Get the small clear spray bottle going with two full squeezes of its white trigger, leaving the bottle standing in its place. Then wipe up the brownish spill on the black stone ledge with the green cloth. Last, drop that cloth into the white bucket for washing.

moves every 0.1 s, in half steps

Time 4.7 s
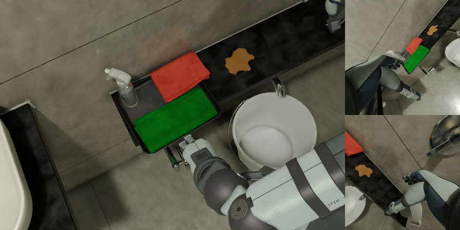C567 R566692392501600499455501589081t513490603i518589604m503589605r489590602e640624345 L498693306499600500545500411081t513510603i518411604m503411605r489410602e561614293

R503498499 L503498499
L493502508503498499500t500497501i500503501m500504500r500504500
L478508522509496496500t500496501i500505501m500505500r500505500
L460514537517492494500t500495501m500505500r500505500
L445520549523490492500t500495500i500504500m500505500r500505500
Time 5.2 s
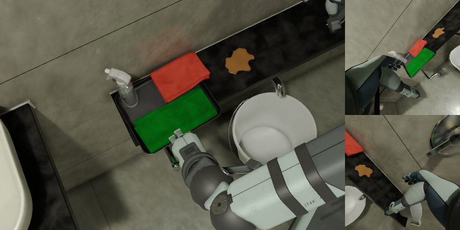C567 R566692392501600499455501589081t513490603i518589604m503589605r489590602e640624345 L492695312503600509549506413077t513506604i518416605m503416605r490415602e555616292

L434524559526488490500t500493501i500503500m500502500r500503500
L429526568529488489500t500482501i500510501m500505500
L428528570531488490500t500496500i500502500m500502500
L428528570534486489500t500504499i500498500m500501500
L429528568534484489500m500499500
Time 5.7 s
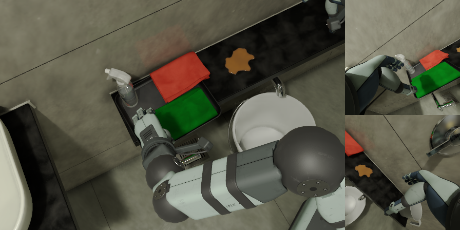C567 R566692392501600499455501589081t513490603i518589604m503589605r489590602e640624345 L472703332511592537560523424067t513499605i518420606m503419605r490418602e534627287

L429526565532484488500
L434526559533486486500m500499500
L442524554533486486500
L448522547532484484500t500501500
L453518542532484484500
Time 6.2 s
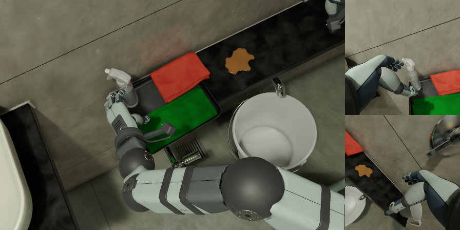C567 R566692392501600499455501589081t513490603i518589604m503589605r489590602e640624345 L456710348517575563573533441072t513503604i518418606m503418605r490418602e517645283

L457518535532484484500
L460518530530486483500
L464518528530486483500
L466516527531486481500
L470514524529486482500
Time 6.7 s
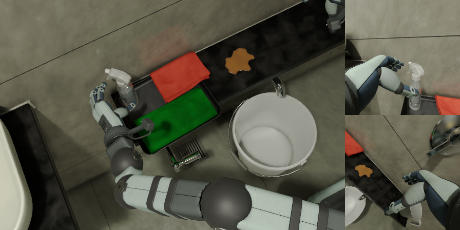C567 R566692392501600499455501589081t513490603i518589604m503589605r489590602e640624345 L445714357519551584586533461072t513503604i518418606m503418605r490418602e509665280

L475512520524486486500
L481508517519490490500
L489504512516494493500
L494502506509496496500
L499500502504498498500
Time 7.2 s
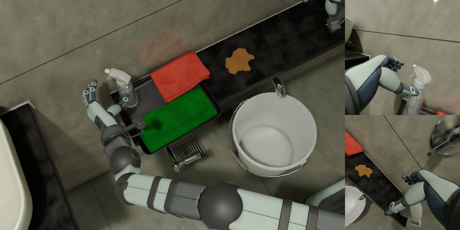C567 R566692392501600499455501589081t513490603i518589604m503589605r489590602e640624345 L440716360516537591591531471072t513503604i518418606m503418605r490418602e508678281

hold
L505496498
hold
hold
L507504508
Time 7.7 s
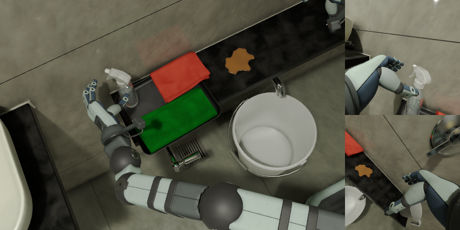C567 R566692392501600499455501589081t513490603i518589604m503589605r489590602e640624345 L440716360517537591591531471072t513503604i518418606m503418605r490418602e508679281

L511514525
L513518535500502500500
L511516534
L509512528
L510508526
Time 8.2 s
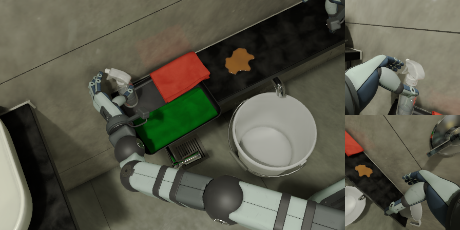C567 R566692392501600499455501589081t513490603i518589604m503589605r489590602e640624345 L442720369518537591590531470072t513503604i518418606m503418605r490418602e510686286

L509504517
L508500507
hold
hold
hold
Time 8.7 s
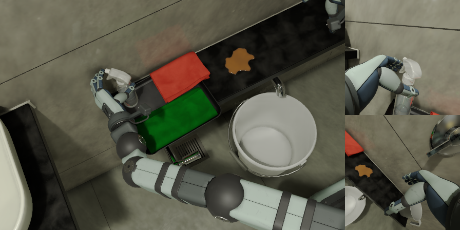C567 R566692392501600499455501589081t513490603i518589604m503589605r489590602e640624345 L443722371518537591590531470072t513503604i518418606m503418605r490418602e510688287

Lt500499500i500499500
Lt500495500i500503500m500504500r500504500
Lt500492500i500506500m500507500r500507500
Lt500490500i500510500m500510500r500510500
Lt500489500i500510500m500511500r500511500
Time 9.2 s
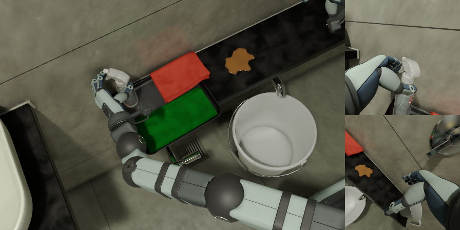C567 R566692392501600499455501589081t513490603i518589604m503589605r489590602e640624345 L443721371518537591590531470056t513495604i518426606m503426605r490426602e510688287

Lt500488500i500510500m500511500r500511500
Lt500501500i500510500m500499500r500510500
Lt499496500i500499500m500501500r500502500
Lt500483498i500504499m500504499
Lt501470495i499510498m500508498
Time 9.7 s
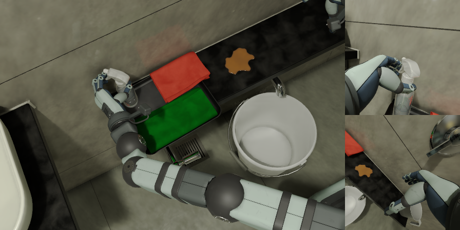C567 R566692392501600499455501589081t513490603i518589604m503589605r489590602e640624345 L443721371518537591590531470048t514490604i518431605m503428605r490434602e510688287

Lt501469494i499515498m500510498
Lt501473493i499519497m500512498
Lt502478494i500522496m500514498r500503500
Lt502483495i500520496r500507500
Lt501487497i500516497m501510499
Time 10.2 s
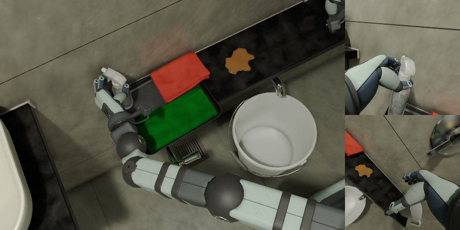C567 R566692392501600499455501589081t513490603i518589604m503589605r489590602e640624345 L443722371518537591590531470033t513481604i518435605m503435605r490436602e510688287

Li500513498m501508499
Lt501486497i500511498m500506499
Lt501486497i499510498
Lt501488497m500505498
Lt501488498i499509498
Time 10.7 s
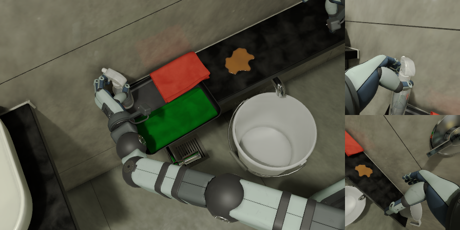C567 R566692392501600499455501589081t513490603i518589604m503589605r489590602e640624345 L443722371518537591590531470035t513483604i517436605m503436605r490440602e510688287

Lt501491499i500507499m500504499
Lt500497500i500502500m500501500
Lt500499500i500499500m500500501
Lt500499500m500500501r500499500
Li500501500m500501500r500498500
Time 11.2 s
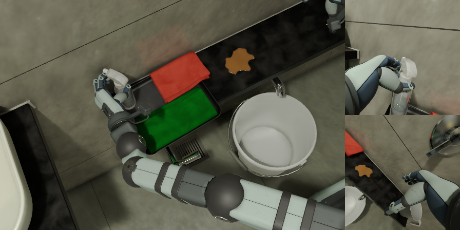C567 R566692392501600499455501589081t513490603i518589604m503589605r489590602e640624345 L443721371517537591590531470045t512489604i517433605m503431606r490440602e510688287

Lt500497500i500501500m500502499
Lt500498500i500499500m500501499r500496500
Lt500502500i500495500m500498499r500491500
Lt500507500i500491500m500495499r500487500
Lt501511499i500487499m500492498r500486500
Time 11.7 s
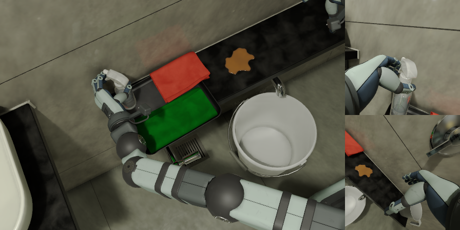C567 R566692392501600499455501589081t513490603i518589604m503589605r489590602e640624345 L443721371517537591590531470056t512493605i517425606m503425605r489428602e510688287

Lt501513499m500489499r500487500
Lt500508500i500495500m500494500
hold
hold
Li500501500
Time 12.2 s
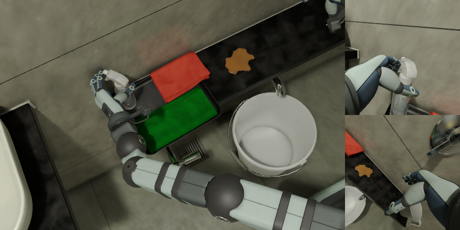C567 R566692392501600499455501589081t513490603i518589604m503589605r489590602e640624345 L443722371518537591590531470073t512504604i517418605m503418605r489418602e510688287

hold
hold
hold
hold
Le502504508
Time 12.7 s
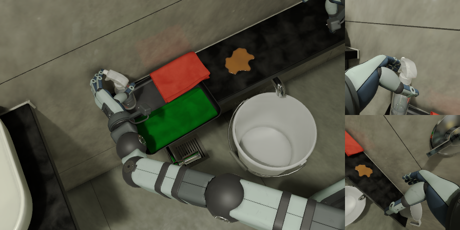C567 R566692392501600499455501589081t513490603i518589604m503589605r489590602e640624345 L443722371517537591591530470073t512504604i517418605m503418605r489418602e510688287

L503498499
L503496499e509498517
Le508492518
Le509490521
hold
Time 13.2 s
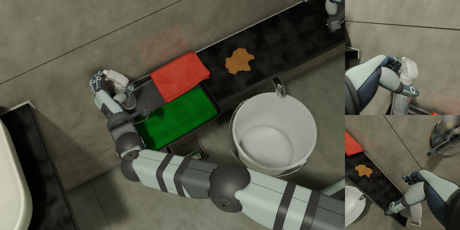C567 R566692392501600499455501589081t513490603i518589604m503589605r489590602e640624345 L443721371518537591590531470073t512503604i517418605m503418605r489418602e512686292

L505496498499500502500e511494522
Le510490526
Le515496527
Le511500522
L504498498e511502522
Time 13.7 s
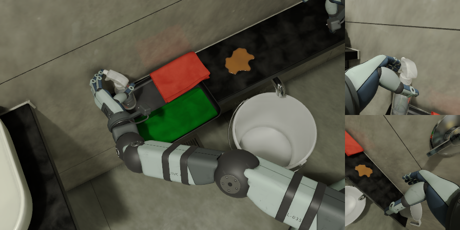C567 R566692392501600499455501589081t513490603i518589604m503589605r489590602e640624345 L443721371518537591590531470073t512503604i517418605m503418605r489418602e515684298

L502498497e516506525
Le516508528
L503496499502498501500e518510522
L499494497502502501500e504516505
L497496494500508500500e490526481
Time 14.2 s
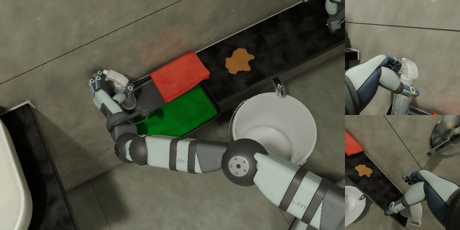C567 R566692392501600499455501589081t513490603i518589604m503589605r489590602e640624345 L443721371519537591590531468073t512503604i517418605m503418605r489418602e518685303

L496498491500510500500e479528463
L496496491500510500500e478528458
hold
L504498498
hold
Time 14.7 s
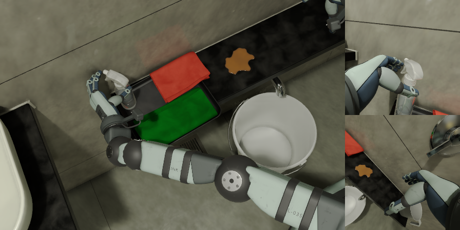C567 R566692392501600499455501589081t513490603i518589604m503589605r489590602e640624345 L442721370525537590588530463073t512503604i517418605m503418605r489418602e515690297

hold
hold
hold
Lt500497500i500503500m500503500r500502500
Lt500494500i500506500m500506500r500505500
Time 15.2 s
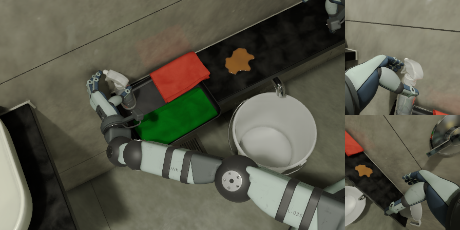C567 R566692392501600499455501589081t513490603i518589604m503589605r489590602e640624345 L442722370524537590588531463070t512502605i517420605m503419605r489419602e515690297

Lt500491500i500509500m500509500r500509500
Lt500490500i500510500m500511500r500510500
Lt500489500i500511500m500511500r500511500
Lt500498500i500511500m500505500r500511500
Lt500495500i500501500m501500500r500503500
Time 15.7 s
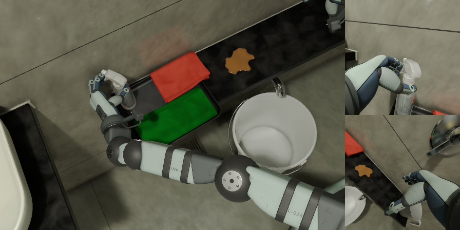C567 R566692392501600499455501589081t513490603i518589604m503589605r489590602e640624345 L442721370524537590588531463052t513495605i517433606m503430605r489435602e515690297

Lt500483499i500504500m500502500
Lt501471496i500509499m500505499
Lt501470494i500514498m500509498
Lt501472493i500520496m500513497
Lt502476493i499523495m500515497r500504500
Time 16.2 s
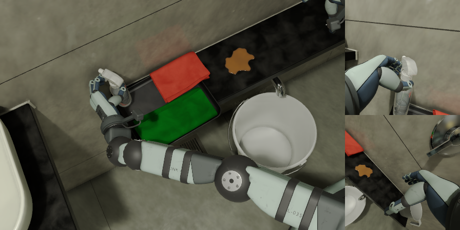C567 R566692392501600499455501589081t513490603i518589604m503589605r489590602e640624345 L442722370524537590588530463038t513483604i518433605m503433604r489433602e515690297

Lt502476493i499523495r500508500
Lt502480495i499518497m501510499r500507500
Lt502482496i500514497m501506499
hold
Lt502483497i500512498m500505499
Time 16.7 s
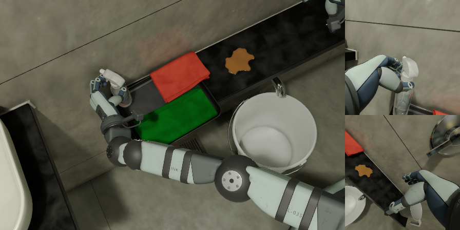C567 R566692392501600499455501589081t513490603i518589604m503589605r489590602e640624345 L442722370524537590588531463038t512486604i518435605m504435605r489440602e515690297

Lt501492499i500505500m500502500
Lt500499500i499500500m500499500
Lt499500500i500499500r500499500
Lt500499500r500498500
Lt501498500i500501500m500502500
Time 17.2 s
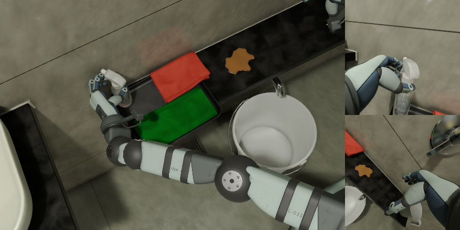C567 R566692392501600499455501589081t513490603i518589604m503589605r489590602e640624345 L442721370524537590588531463047t511491605i518432605m504430605r489439602e515690297

Lt501499500i499500500m500502500r500497500
L504500498500500500500t501503500i499496500m500499500r500493500
Lt501506499i499492499m499495499r500487500
Lt501510499i500488499m499492499r500485500
Lt501512499i500488499m499488499r500486500
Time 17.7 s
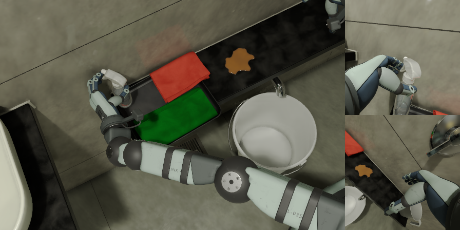C567 R566692392501600499455501589081t513490603i518589604m503589605r489590602e640624345 L441721370524537590588531463060t512496604i517424605m503424605r489427603e515690296

Lt500508500i500494500m500492500
Lt500503500m500497500
Li500501501m500501501
Lm500503500
L502490485m500502500
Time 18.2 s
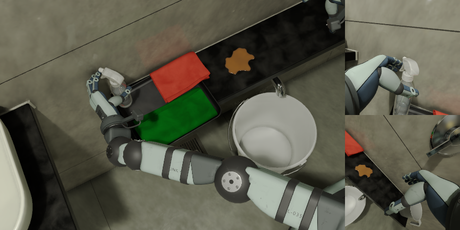C567 R566692392501600499455501589081t513490603i518589604m503589605r489590602e640624345 L441721370524537590588531463073t513503604i517418605m503418605r489418603e515690297

L497482464499500502500
L502478455491500504500
L516480456481500510500
L527480460473500515500
L531482465470500517500
